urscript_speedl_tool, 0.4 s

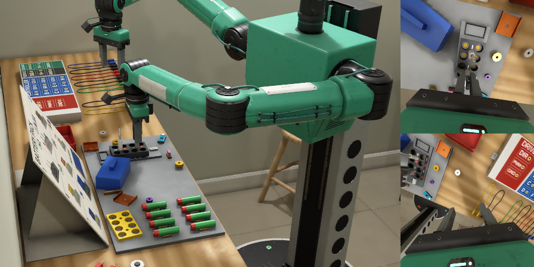R -258 705 1803, 0 100 0, -83 0 56, 60. L -161 847 1583, 0 100 0, -32 0 95, 11. Camera 1767, 1 46 89, 100 -3 0

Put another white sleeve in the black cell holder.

speedl(in_tool([0.000, 0.000, 0.000, 0.00, 0.00, 0.00]), a=5) # right
rq_move(116) # right
speedl(in_tool([0.000, 0.000, 0.004, 0.02, 0.00, 0.00]), a=5) # left
rq_move(196) # left
